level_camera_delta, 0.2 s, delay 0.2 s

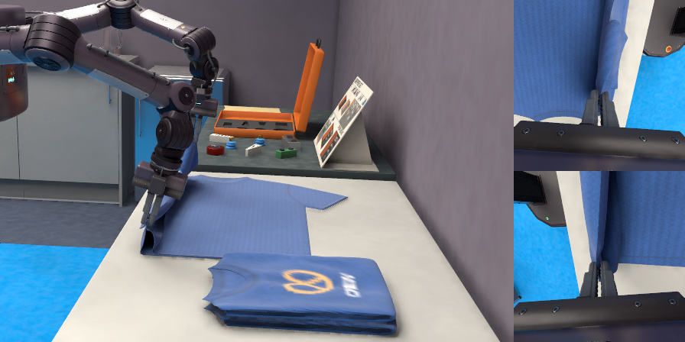R -221 509 1461, -28 96 1, 96 28 -2, 4. L -165 426 1960, -12 99 0, -99 -12 2, 4. Base. Camera 1387, 1 26 97, 100 -4 0

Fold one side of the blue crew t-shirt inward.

R506508499499500507502 L522516500500500504502 B500500500
